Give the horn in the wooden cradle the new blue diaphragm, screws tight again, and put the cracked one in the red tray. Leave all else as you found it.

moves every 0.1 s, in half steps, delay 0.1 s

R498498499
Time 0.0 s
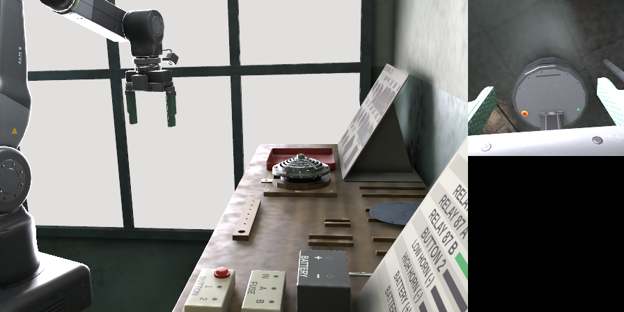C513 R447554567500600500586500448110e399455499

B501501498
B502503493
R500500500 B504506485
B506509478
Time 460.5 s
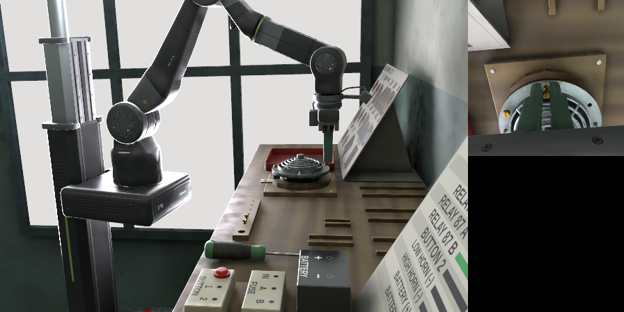C513 R554579557500600499485499401008e486472598

R499502502
hold
R498500499
hold
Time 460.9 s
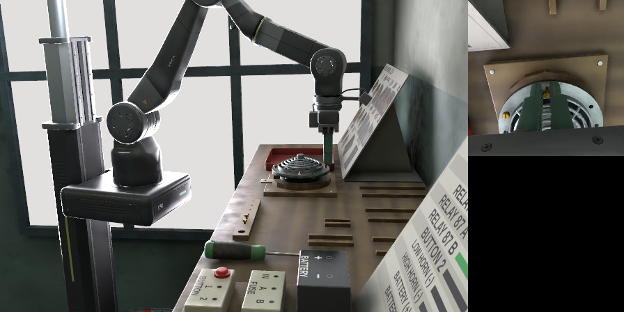C513 R553580557500600499485499401008e486472598

R500500500
R499500502
hold
hold
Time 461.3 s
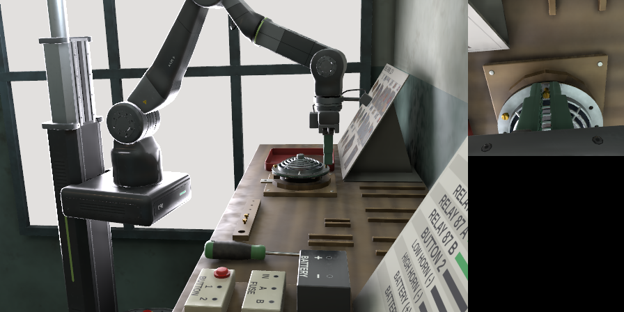C513 R554580557500600499485499401008e486472598

hold
hold
hold
R497500501
R497502501
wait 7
R500500500
hold
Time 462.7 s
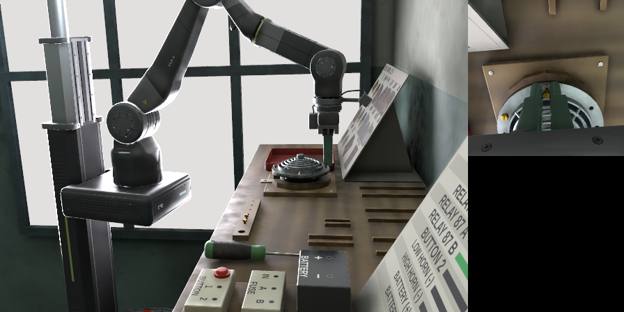C513 R553581557500600499485499401008e487473598

R499502502
hold
hold
hold
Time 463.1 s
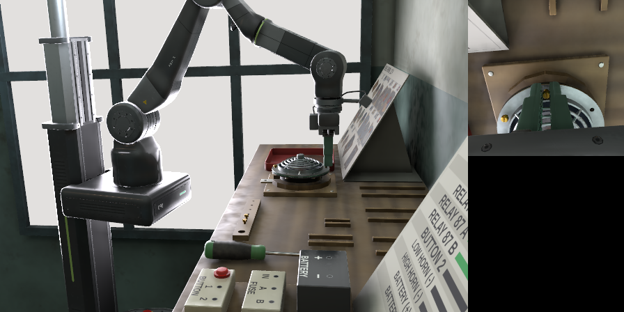C513 R554581557500600499485499401008e487473598

hold
hold
hold
R497500501
R497502501500500500514
R499502502500500500511
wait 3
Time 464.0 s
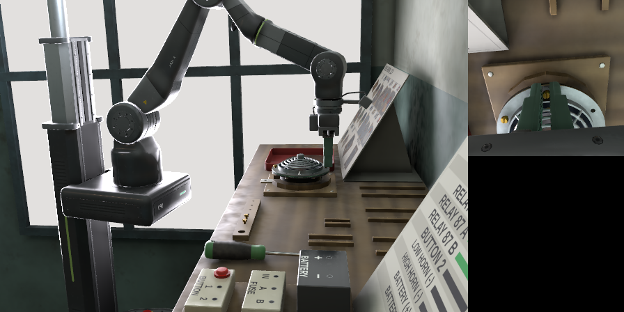C513 R554582557500600499485499401019e487473598

hold
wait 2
R498480499
R493462493
R465466466
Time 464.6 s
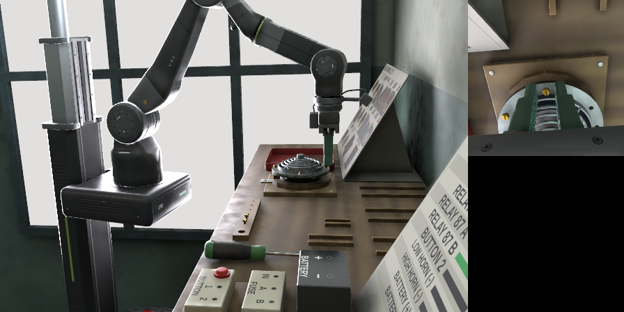C513 R553578557500600499485499401019e485472598

R435480433
R421492411
R417498406
R416506403
